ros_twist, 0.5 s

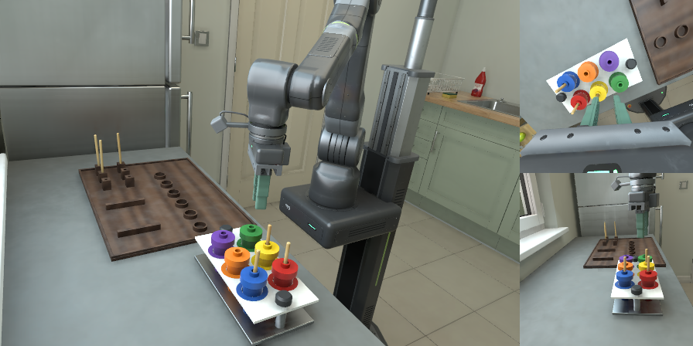R 475 235 188, 0 0 -100, -36 -93 0, 26. Base. Camera 836 800 523, -49 -78 -39, -86 50 9

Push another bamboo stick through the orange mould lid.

twist: {linear: {x: 0.079, y: -0.220, z: 0.028}, angular: {x: 0.00, y: 0.00, z: 0.00}}
gripper: {position: 0.026}
cmd_vel: {linear: {x: 0.000, y: 0.000}, angular: {z: 0.000}}
